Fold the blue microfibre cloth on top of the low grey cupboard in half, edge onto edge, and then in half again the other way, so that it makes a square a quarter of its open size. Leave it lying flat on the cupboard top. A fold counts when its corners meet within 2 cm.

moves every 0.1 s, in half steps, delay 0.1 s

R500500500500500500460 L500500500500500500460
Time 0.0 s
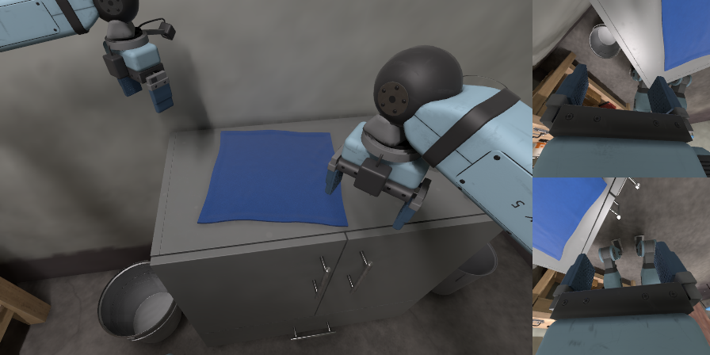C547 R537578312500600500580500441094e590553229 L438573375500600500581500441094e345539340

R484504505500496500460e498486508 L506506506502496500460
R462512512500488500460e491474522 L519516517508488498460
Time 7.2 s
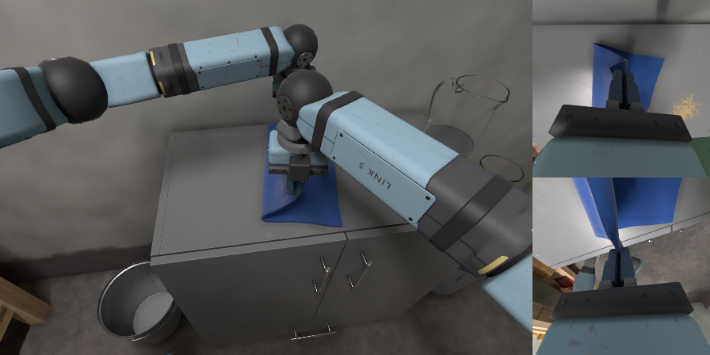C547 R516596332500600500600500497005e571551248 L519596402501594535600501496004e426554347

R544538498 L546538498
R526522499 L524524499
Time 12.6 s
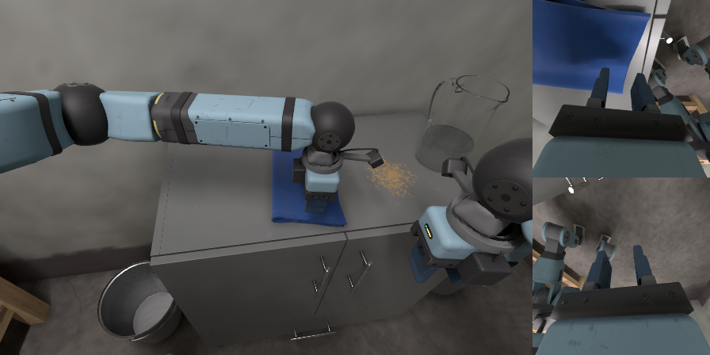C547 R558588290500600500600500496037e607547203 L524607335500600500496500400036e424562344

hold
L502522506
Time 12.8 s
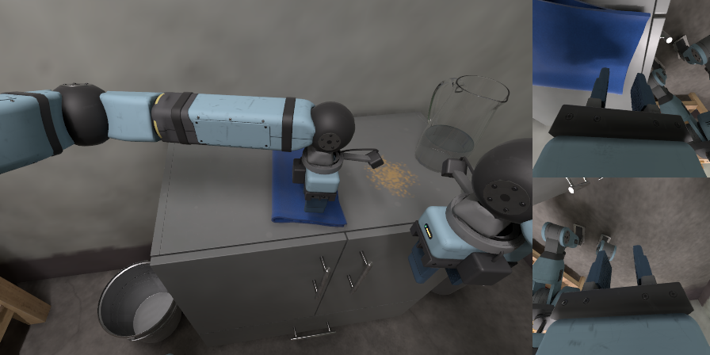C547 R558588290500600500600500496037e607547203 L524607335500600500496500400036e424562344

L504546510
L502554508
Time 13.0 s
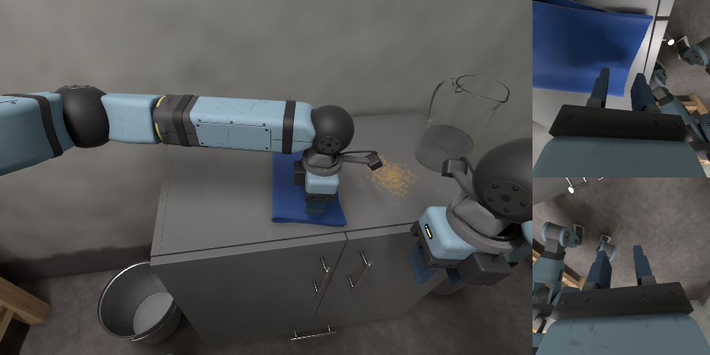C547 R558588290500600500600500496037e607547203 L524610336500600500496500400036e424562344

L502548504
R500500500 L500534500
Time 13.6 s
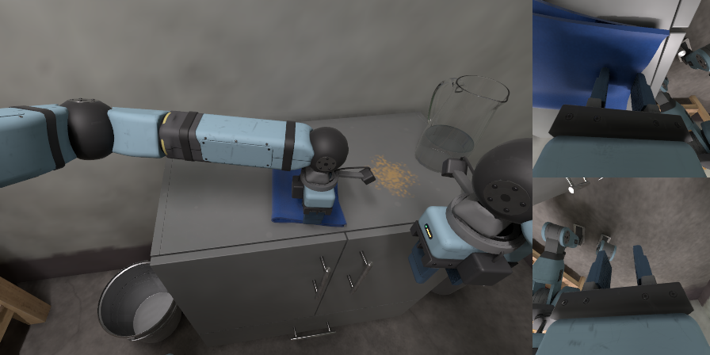C547 R558588290500600500600500496037e607547203 L525619336500600500497500400036e425567341

L500506500500500500495
hold
hold
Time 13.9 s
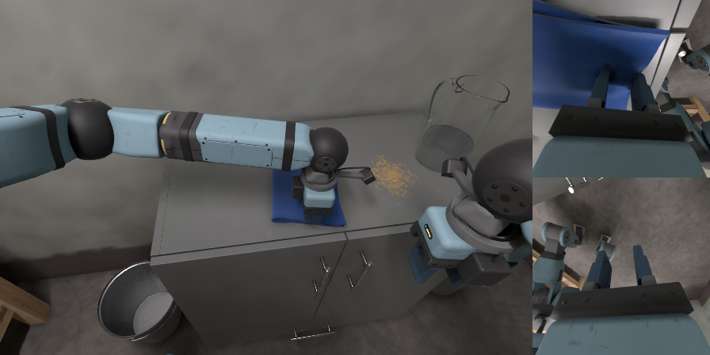C547 R558588290500600500600500496037e607547203 L525619336500600500497500400036e425567341

L500506500500500500495
hold
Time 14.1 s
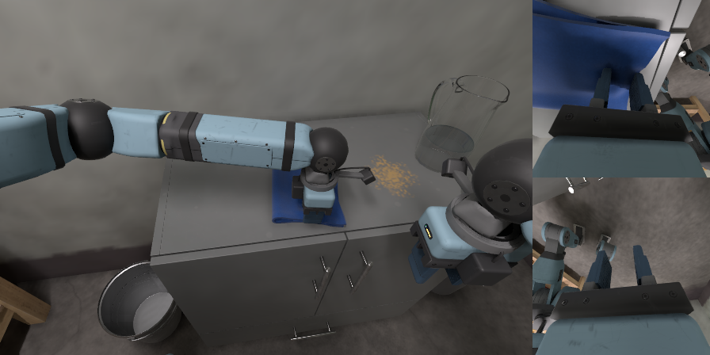C547 R558588290500600500600500496037e607547203 L525619336500600500497500400028e425567341

L500506500500500500495
hold
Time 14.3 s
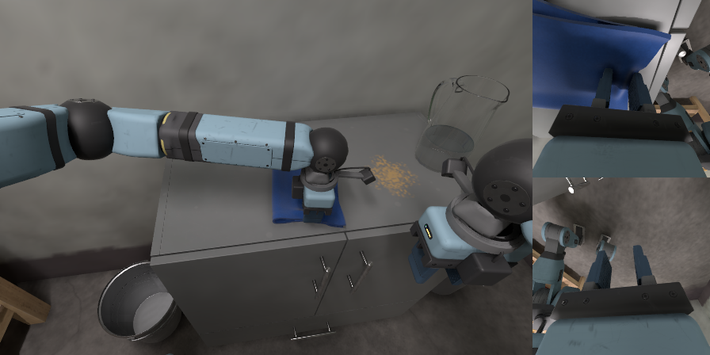C547 R558588290500600500600500496037e607547203 L525619336500600500497500400023e425567341

L498506500498500500495
hold
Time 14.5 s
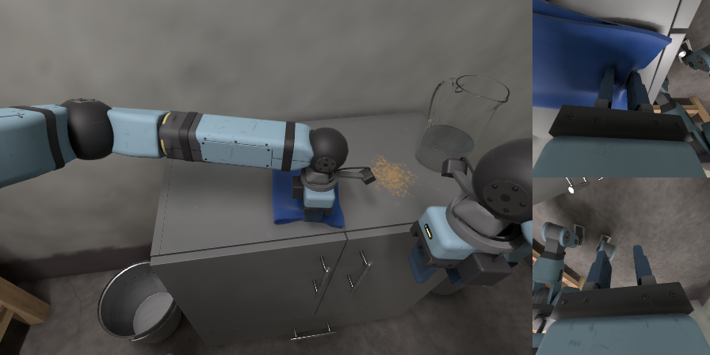C547 R558588290500600500600500496037e607547203 L525619336500600500497500400019e425567341

L500506500500500500495
hold
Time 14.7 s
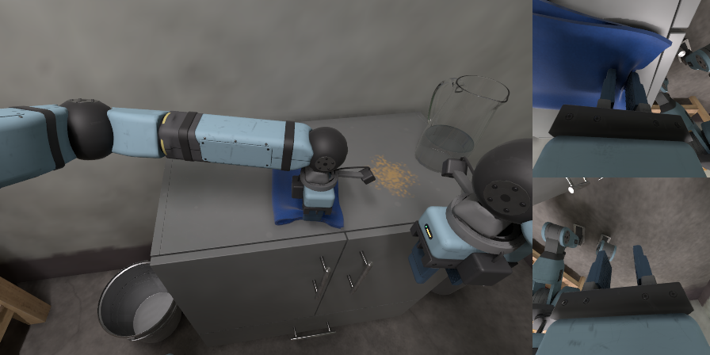C547 R558588290500600500600500496037e607547203 L525619336501600500497500400015e425567341

L498506500500500502495
hold
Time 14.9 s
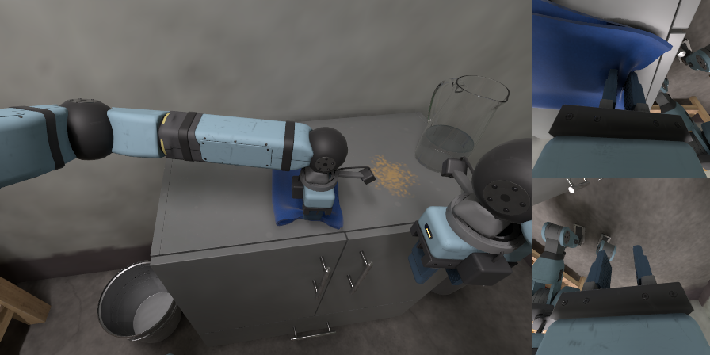C547 R558588290500600500600500496037e607547203 L525619336500600500497500400012e425567341

L500506500500500500497
hold
L498506500500500500497
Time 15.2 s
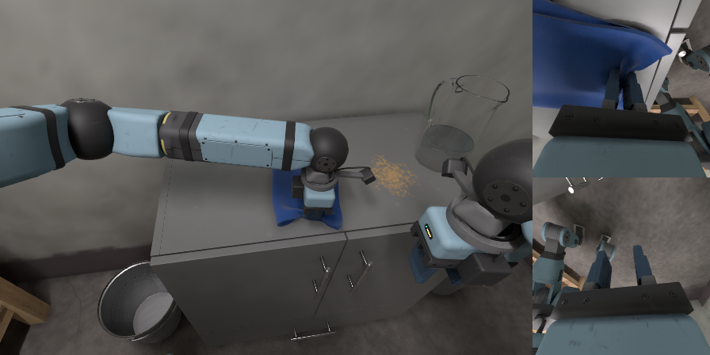C547 R558588290500600500600500496037e607547203 L525619336500600500497500400011e425567341

hold
L500506500498500500497
hold
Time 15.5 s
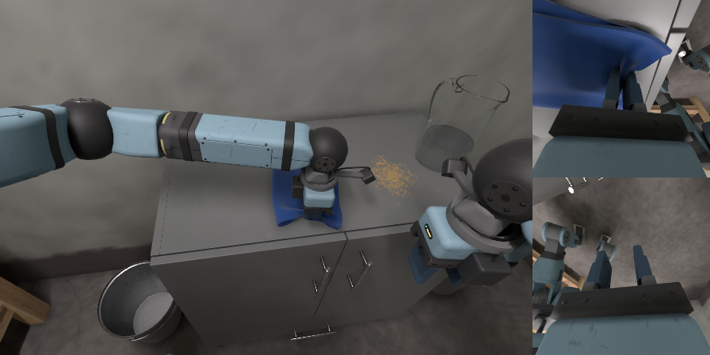C547 R558588290500600500600500496037e607547203 L525619336500600501497501400010e425567342

hold
L498490504
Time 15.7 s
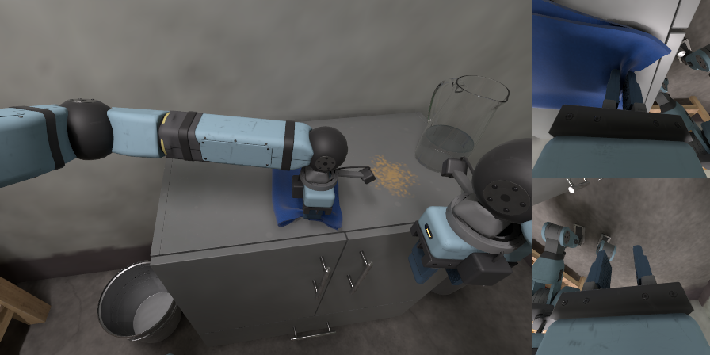C547 R558588290500600500600500496037e607547203 L525619336501600500497500400010e425567341

L498470510
L501444522
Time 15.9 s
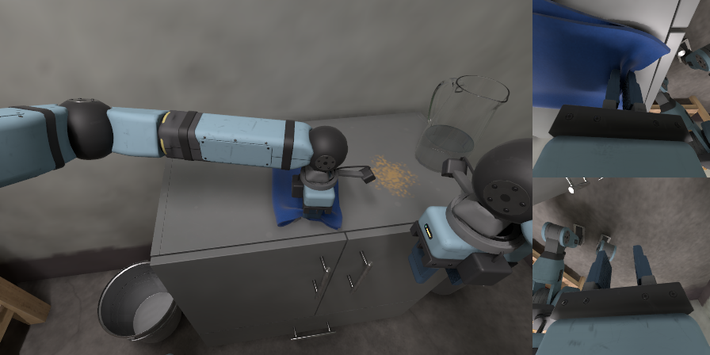C547 R558588290500600500600500496037e607547203 L525618337500600500497500400009e425567342

L501426534
L502420548e503452520
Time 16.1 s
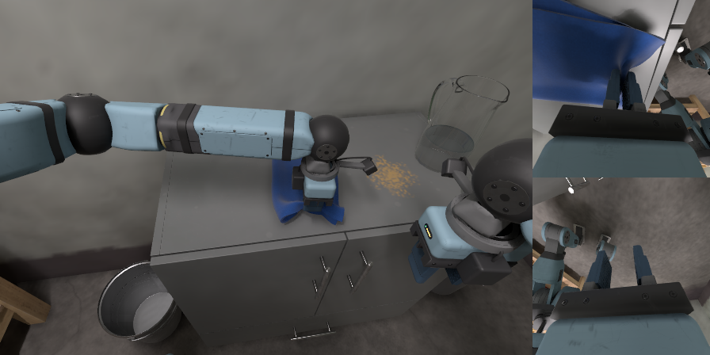C547 R558589290500600500600500496037e607547203 L525613339500600500497500400009e424564343

L501420560
L503426566
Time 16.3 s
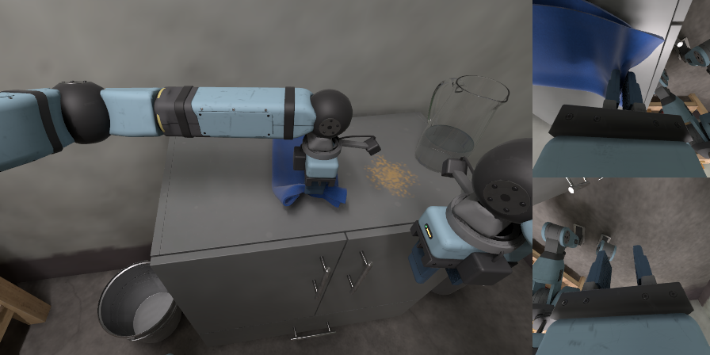C547 R558588290500600500600500496037e607547203 L525601346500600500497500400009e425556346

L503438568
L503454564
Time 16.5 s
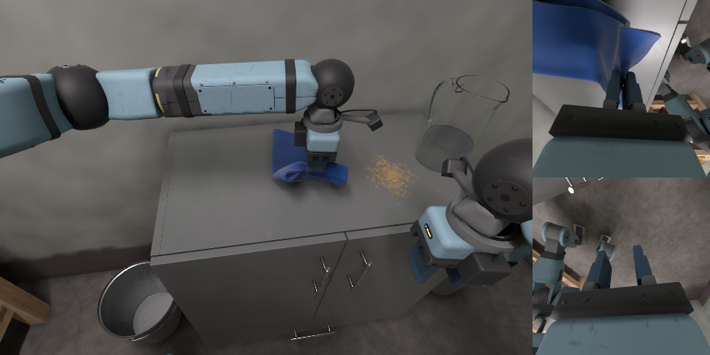C547 R558588290500600500600500496037e607547203 L525595351500600500497500400009e425554347

L500472556
L501486532
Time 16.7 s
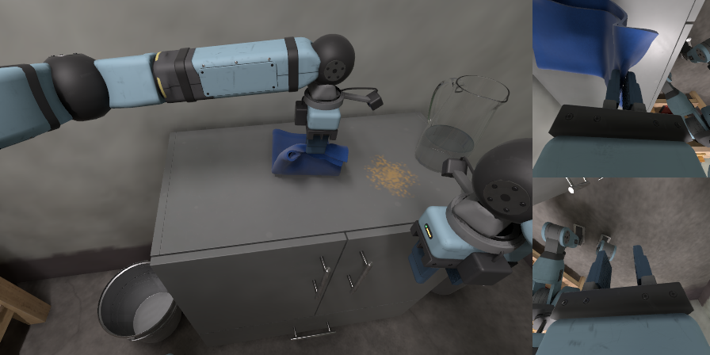C547 R558588290500600500600500496037e607547203 L525589360500600499497499400009e426550348

L500498510
L500500500
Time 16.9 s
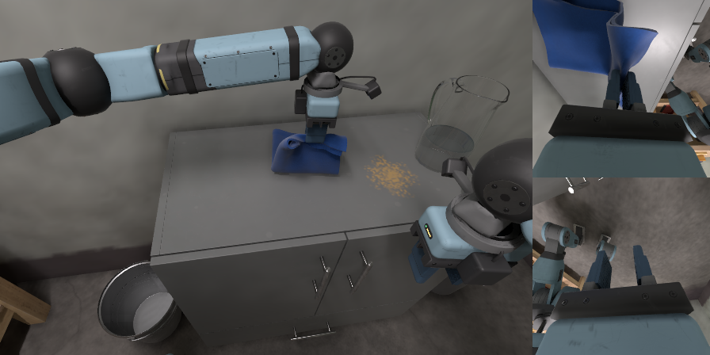C547 R558588290500600500600500496037e607547203 L525588363500600499497499400009e427549348

hold
hold
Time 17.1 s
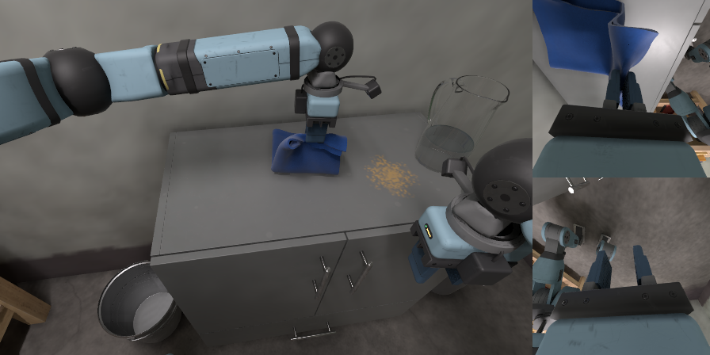C547 R558588290500600500600500496037e607547203 L525588363500600499497499400009e427549348

hold
hold
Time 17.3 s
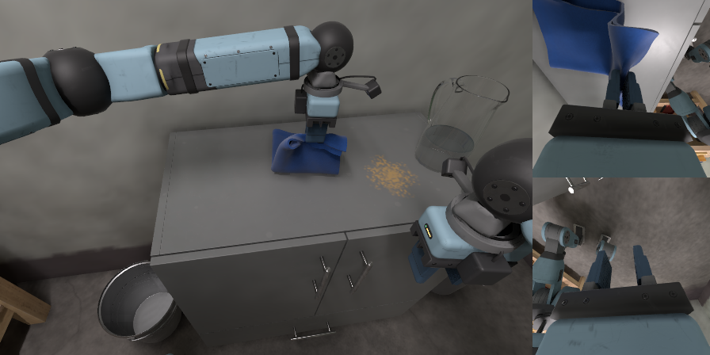C547 R558588290500600500600500496037e607547203 L525588363500600500497500400009e426549348

hold
L503514528
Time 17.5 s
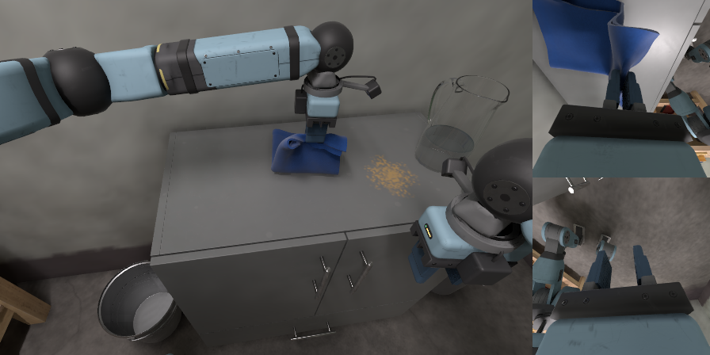C547 R558588290500600500600500496037e607547203 L525588363500600500497500400009e426549348

L506530558
L505544570500498502500
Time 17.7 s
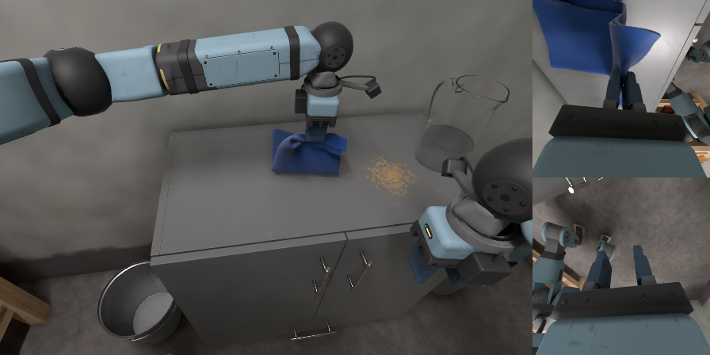C547 R558588290500600500600500496037e607547203 L526590367500600500497500400009e428550347

L503554572
L501562568
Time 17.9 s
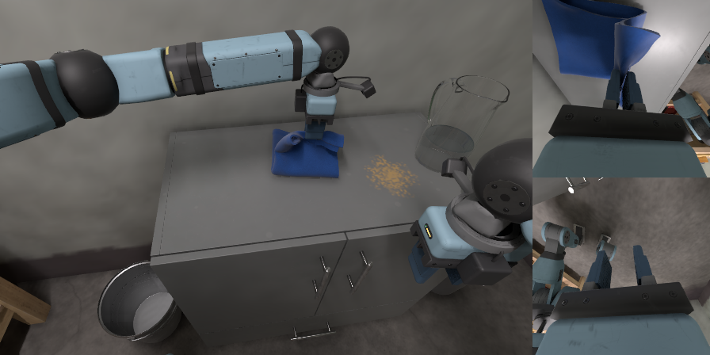C547 R558589290500600500600500496037e607547203 L526594373500600499497499400009e430550347

L501566562
L500562552
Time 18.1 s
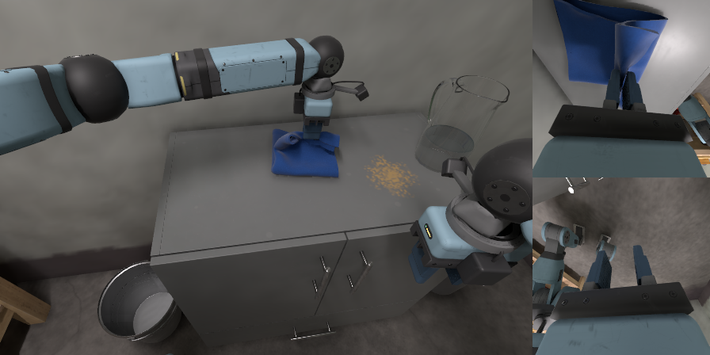C547 R558588290500600500600500496037e607547203 L527602382499600499497499400009e435552344

L500554542502498498500
L499540532
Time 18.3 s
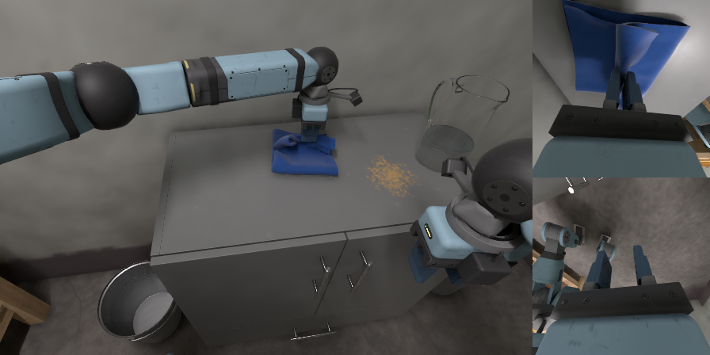C547 R558589290500600500600500496037e607547203 L526609388499600499497499400009e439554342

L501526524
L501514514
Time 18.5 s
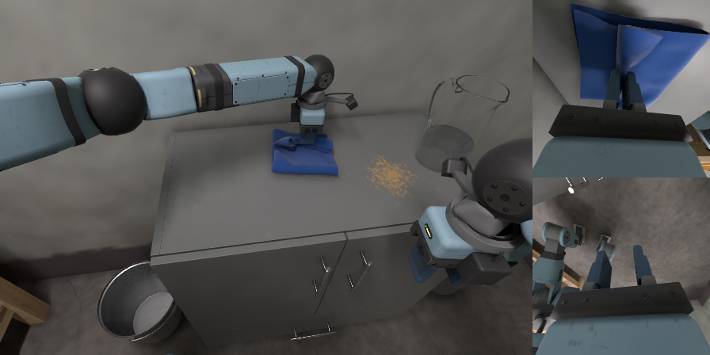C547 R558588290500600500600500496037e607547203 L526613391500600499498499400009e441554341

hold
hold
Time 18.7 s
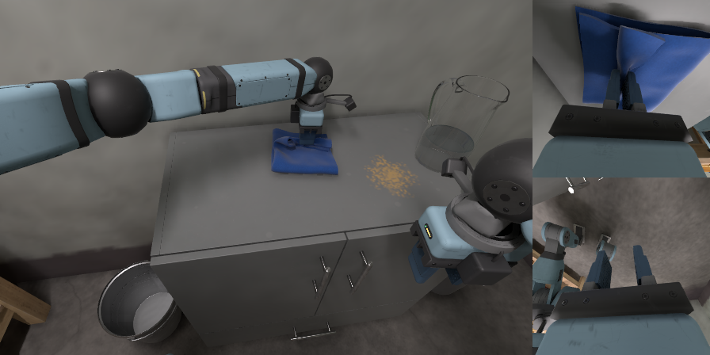C547 R558589290500600500600500496037e607547203 L527614392500600500498500400009e442554340

hold
L500500500500500500540
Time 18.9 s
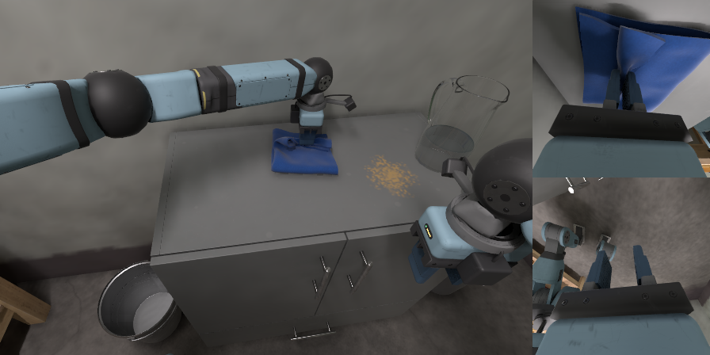C547 R558588290500600500600500496037e607547203 L527614392500600500498500400009e442554340

L500500500500500500540
L500500500500500500535
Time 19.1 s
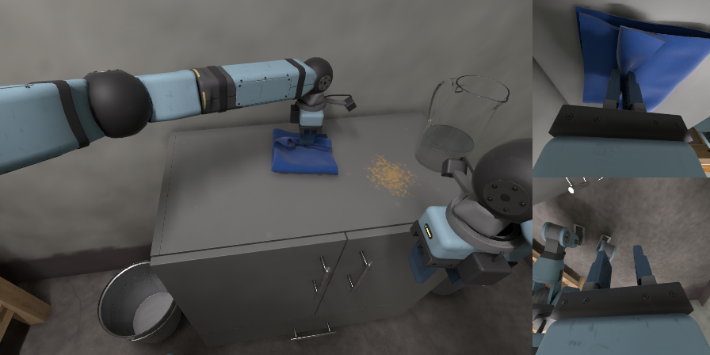C547 R558589290500600500600500496037e607547203 L527614392500600500498500400026e442554340

hold
L500496500
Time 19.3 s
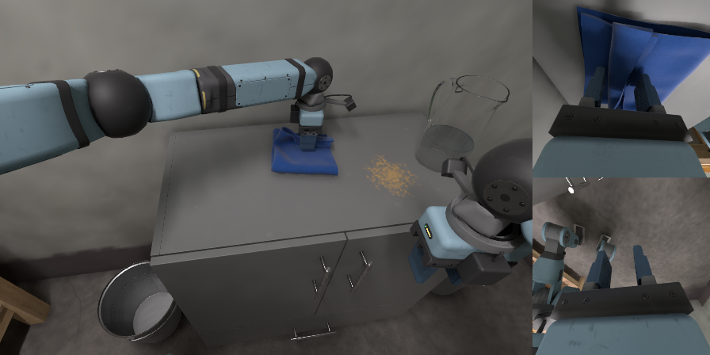C547 R558589290500600500600500496037e607547203 L527614392500600500498500400051e442554340

L500472504e498480510
L494448508
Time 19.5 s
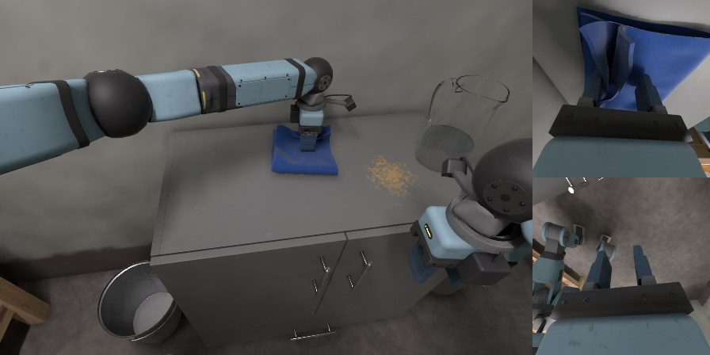C547 R558589290500600500600500496037e607547203 L527613392500600500498500400051e441553341

L464448512
L432466513
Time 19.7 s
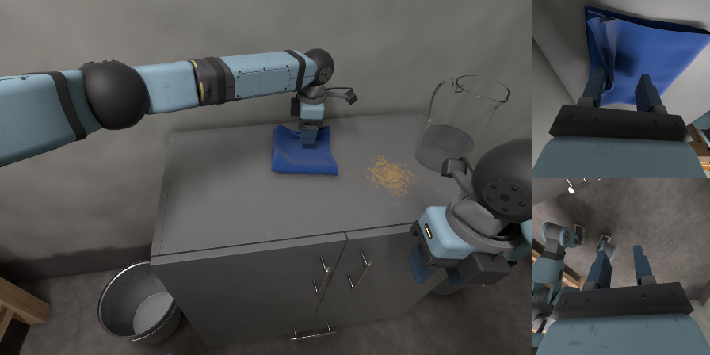C547 R558589290500600500600500496037e607547203 L525606393500600500498500400051e437550344

L415492516
L420518511
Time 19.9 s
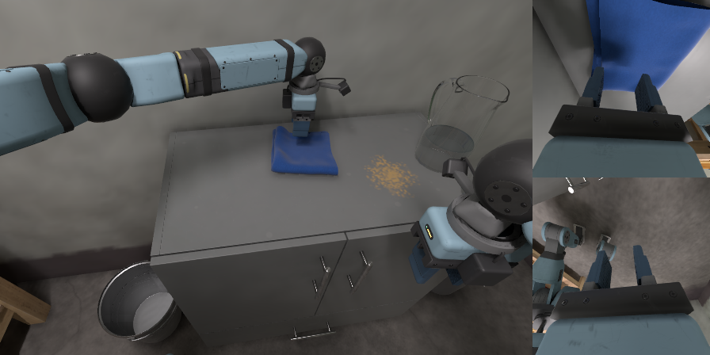C547 R558589290500600500600500496037e607547203 L519604394500600500498500400051e431550346

L450544504
L484558501
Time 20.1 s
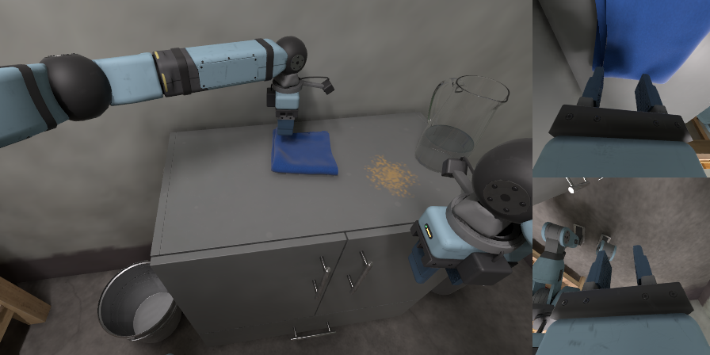C547 R558588290500600500600500496037e607547203 L509607396500600500498500400051e420554348

L500556500
L502542500
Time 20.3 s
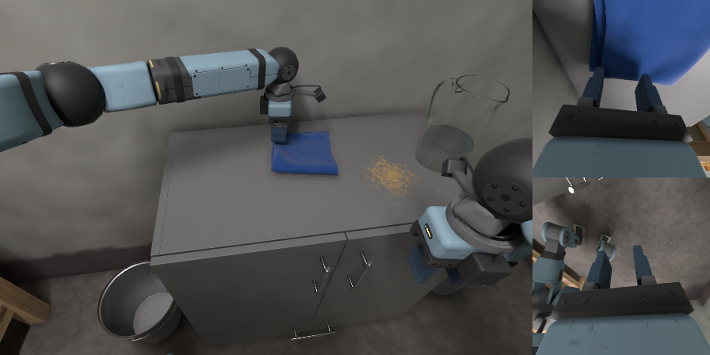C547 R558589290500600500600500496037e607547203 L508613396500600500498500400051e421557347

L500522500
hold
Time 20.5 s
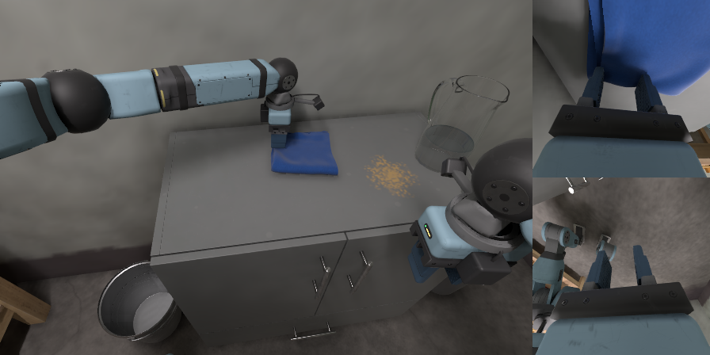C547 R558589290500600500600500496037e607547203 L508617396500600500498500400050e422558347

hold
hold
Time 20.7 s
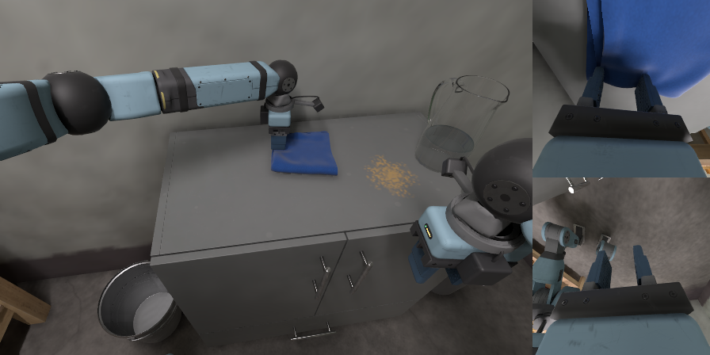C547 R558588290500600500600500496037e607547203 L508617396500600500498500400050e422558346

L498472500e490482508
L494440496e481468517
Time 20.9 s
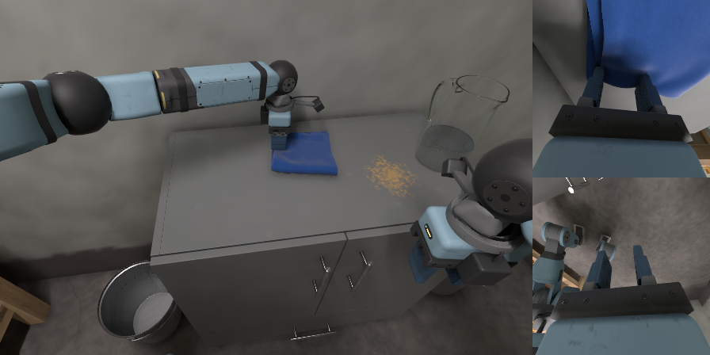C547 R558589290500600500600500496037e607547203 L508617396500600500498500400050e422558347

L475422483
L455420470
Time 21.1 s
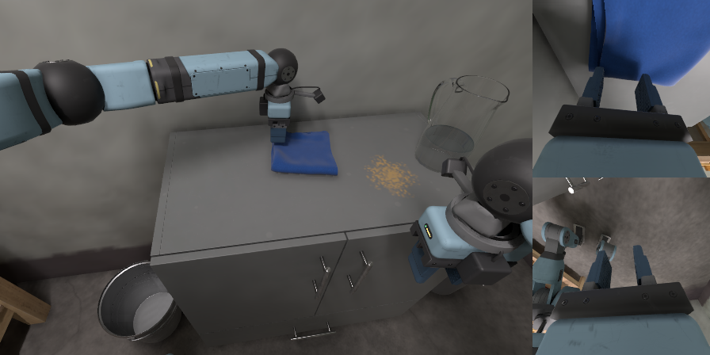C547 R558589290500600500600500496037e607547203 L507609395500600500498500400051e419554348

L442426460
L434434455
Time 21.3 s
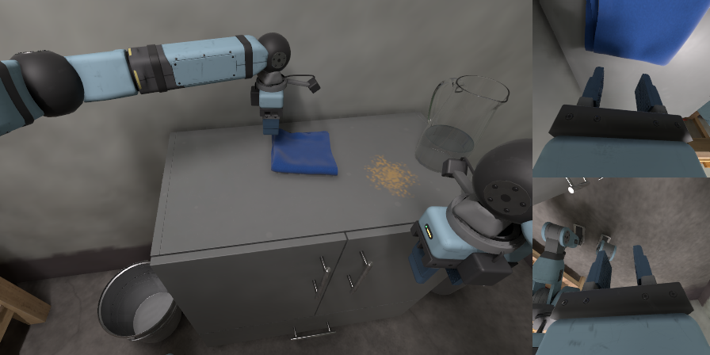C547 R558588290500600500600500496037e607547203 L501600391500600500498500400051e411552351

L430440451
L430446451
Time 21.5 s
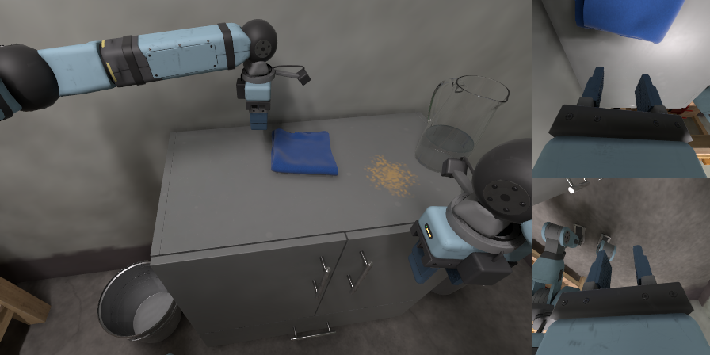C547 R558589290500600500600500496037e607547203 L492591384501600500498500400051e397549352

L438456457
L453466466e446482500
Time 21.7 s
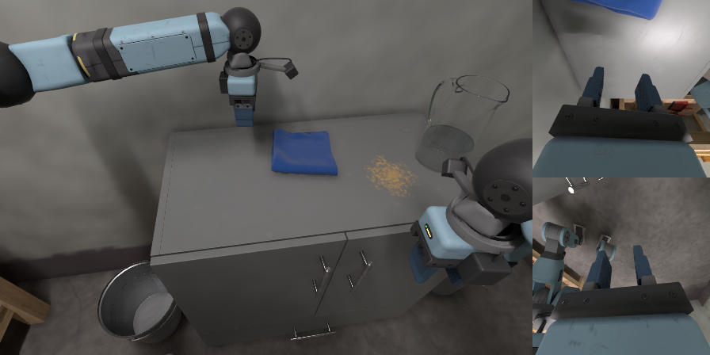C547 R558588290500600500600500496037e607547203 L486587380501600501498501400051e392548352

L475482481
L492494494
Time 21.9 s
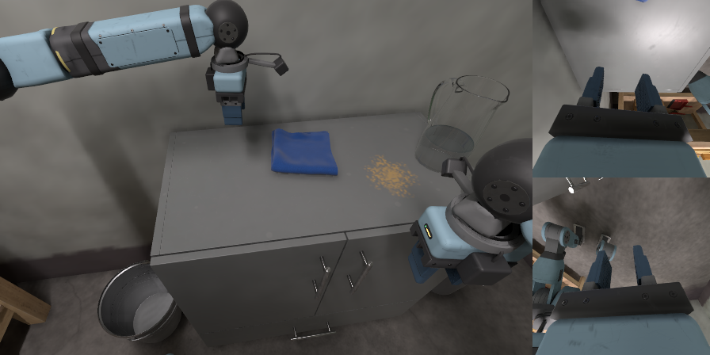C547 R558589290500600500600500496037e607547203 L482584377501600500498501400051e386547352

hold
hold
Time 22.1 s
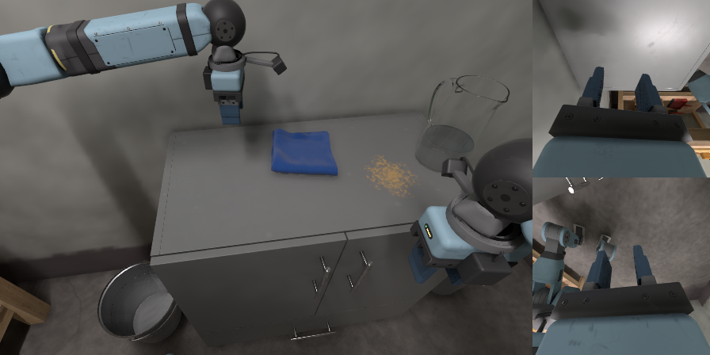C547 R558588290500600500600500496037e607547203 L481583377500600500498500400051e384546352

L526514511
L553528524
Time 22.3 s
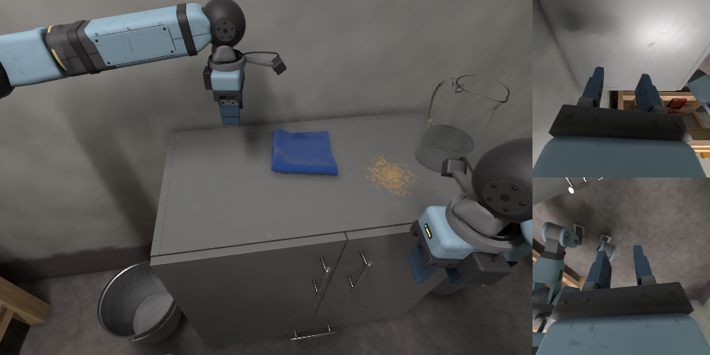C547 R558588290500600500600500496037e607547203 L482584377500600500498500400051e384546352

L571538531
L580542535
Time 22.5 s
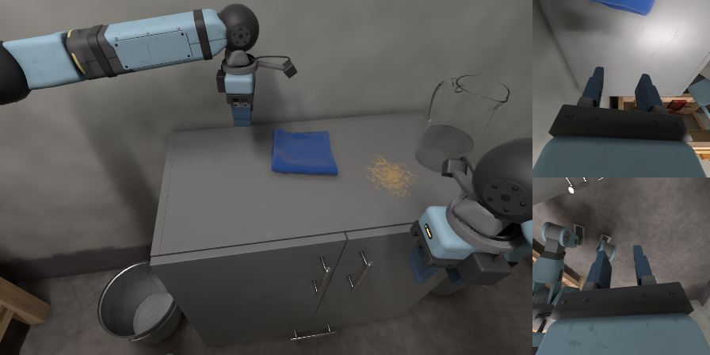C547 R558588290500600500600500496037e607547203 L489587381500600499498499400051e391547353

L584544534
L582546535502500500500
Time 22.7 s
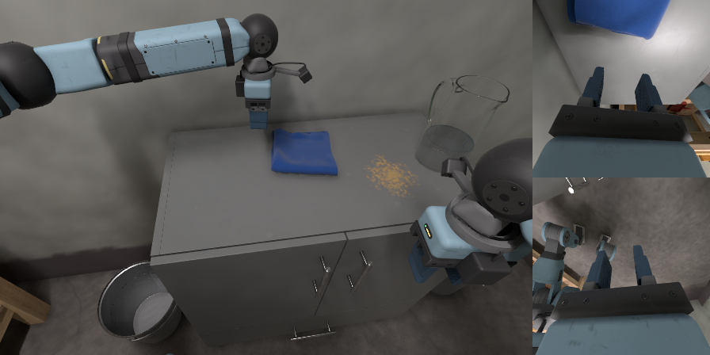C547 R558589290500600500600500496037e607547203 L498592384500600499498499400051e401549352

L573556533
L561566527
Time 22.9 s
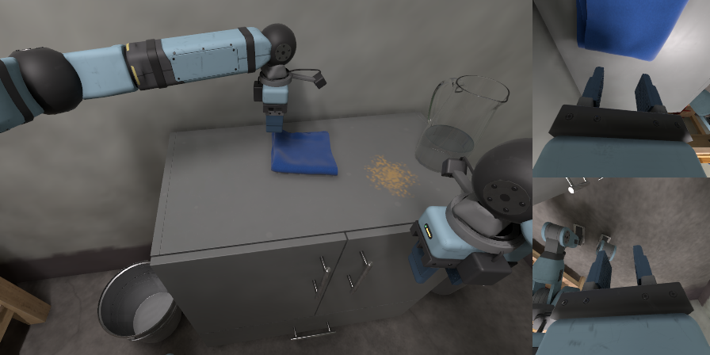C547 R558589290500600500600500496037e607547203 L508600389500600499498499400051e417552350

L535572515e551520482
L510570504e524520489
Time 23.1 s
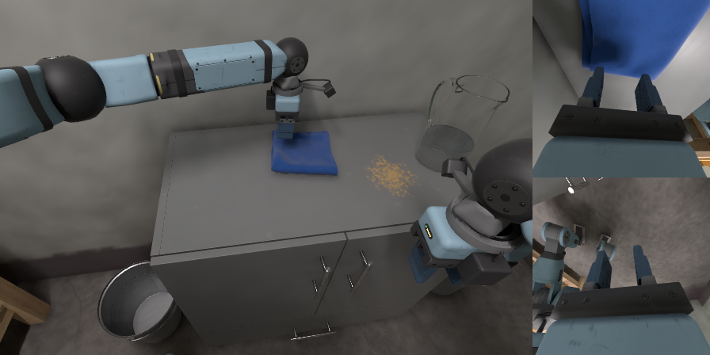C547 R558589290500600500600500496037e607547203 L512606391500600499498499400051e421553349

L500558500
L500542502
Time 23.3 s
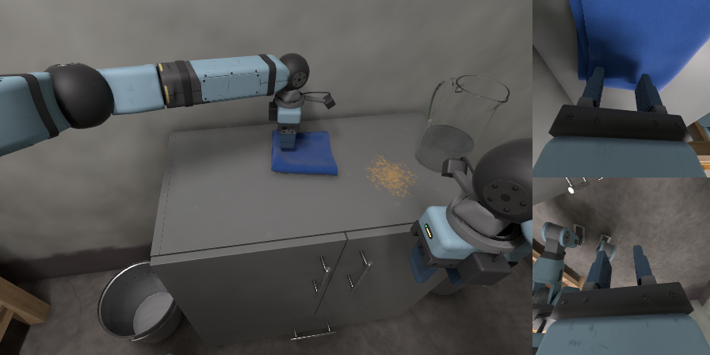C547 R558589290500600500600500496037e607547203 L513613391499600500498500400051e424555347

L500522506
L498508508
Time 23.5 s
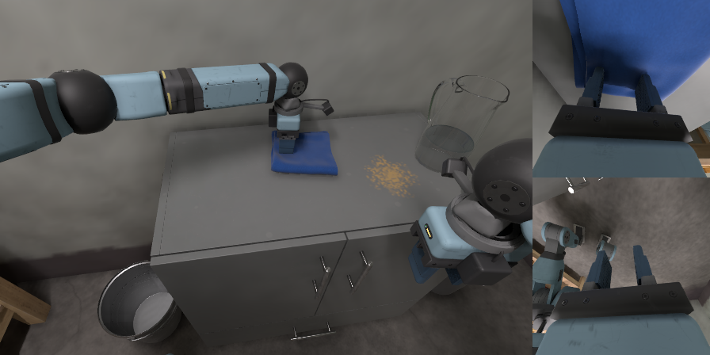C547 R558589290500600500600500496037e607547203 L513617391500600500498500400050e425557346

L499502512
L499502512
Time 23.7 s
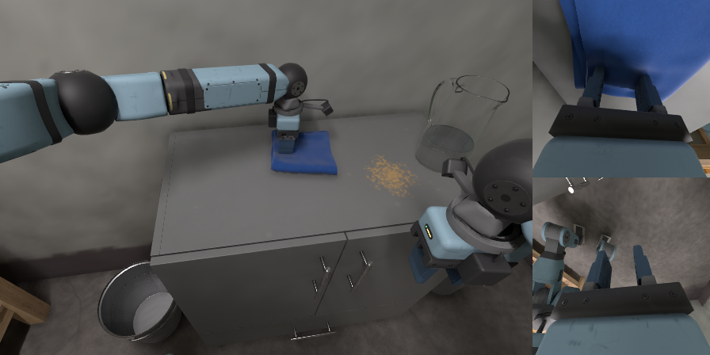C547 R558588290500600500600500496037e607547203 L513617392500600500498500400050e425557346

hold
L500502502
